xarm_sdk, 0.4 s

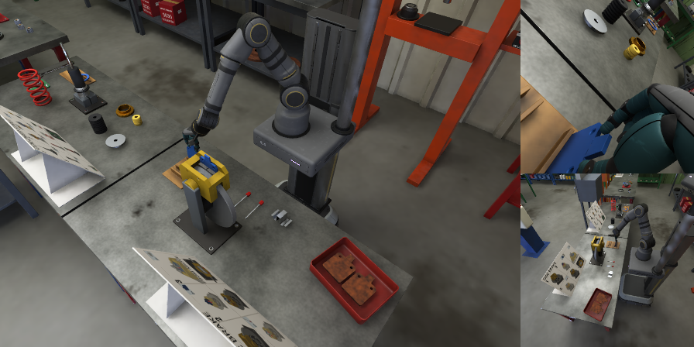R 360 -248 100, 0 0 -100, -1 -100 0, 21, tips 13 16 104, 13 62 105, 5 37 62. Base. Camera 904 569 987, -51 -44 -74, -65 76 0
arm.set_servo_cartesian([359.5, -247.6, 99.7, 179.9, 0.2, -0.5])
arm.set_gripper_position(218)
arm.move_thumb(13.0, 16.2, 104.3)
arm.move_index(12.9, 62.1, 105.3)
arm.move_middle(5.3, 36.8, 62.1)
base.move(0.0, 0.0, 0.0)

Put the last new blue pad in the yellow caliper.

arm.set_servo_cartesian([359.8, -247.5, 99.2, 179.8, 0.2, -0.5])
arm.set_gripper_position(138)
arm.move_thumb(13.0, 21.2, 104.3)
arm.move_index(12.9, 57.1, 105.3)
arm.move_middle(5.3, 36.9, 62.3)
